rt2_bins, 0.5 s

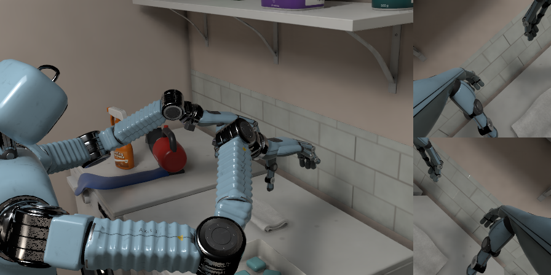R 720 -66 170, 16 2 -99, 97 17 16, 108, tips 16 23 126, 25 155 127, 7 155 127, -11 156 123, -28 156 103. L 725 193 164, 16 -2 -99, -97 16 -16, 108, tips 16 -23 127, 25 -155 127, 7 -155 127, -11 -156 122, -28 -156 103. Camera 22 -982 695, 43 84 -34, 88 -47 -6

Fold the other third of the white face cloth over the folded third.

0 84 93 155 129 119 128 0 128 128 128 128 128 128 128 128 128 128 128 128 128 128 128 84 148 156 128 118 132 0 128 128 128 128 128 128 128 128 128 128 128 128 128 128 128
